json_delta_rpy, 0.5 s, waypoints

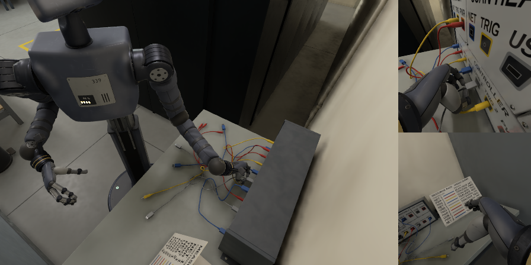R 314 -117 242, 22 86 -46, 97 -14 20, 96, tips 15 -12 123, 21 106 124, 4 106 125, -13 107 122, -28 104 102. L 334 560 51, 38 38 -84, 70 -71 -1, 4, tips 17 -33 107, 18 -59 108, 6 -44 69, -10 -40 62, -21 -39 56. Base. Camera 749 209 979, -62 16 -77, 22 98 3

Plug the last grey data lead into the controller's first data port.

{"right": {"position": {"x": 0.8, "y": 1.1, "z": -0.1}, "rotation": {"roll": -0.1, "pitch": 0.0, "yaw": 0.0}, "thumb": {"thumb_x": -0.1, "thumb_y": 0.1, "thumb_z": 0.0}, "index": {"index_x": 0.0, "index_y": -0.1, "index_z": 0.0}, "middle": {"middle_x": 0.0, "middle_y": -0.1, "middle_z": 0.0}, "ring": {"ring_x": 0.0, "ring_y": -0.1, "ring_z": 0.0}, "little": {"little_x": 0.0, "little_y": -0.1, "little_z": 0.1}}, "left": {"position": {"x": 10.5, "y": 9.1, "z": 1.4}, "rotation": {"roll": 0.1, "pitch": -0.1, "yaw": 0.0}, "grip": 0.00, "thumb": {"thumb_x": 3.2, "thumb_y": -23.0, "thumb_z": -15.5}, "index": {"index_x": 5.0, "index_y": 21.5, "index_z": -16.0}, "middle": {"middle_x": 0.0, "middle_y": 0.0, "middle_z": -4.8}, "ring": {"ring_x": 0.0, "ring_y": -0.4, "ring_z": -4.2}, "little": {"little_x": -0.4, "little_y": -1.0, "little_z": -3.3}}}
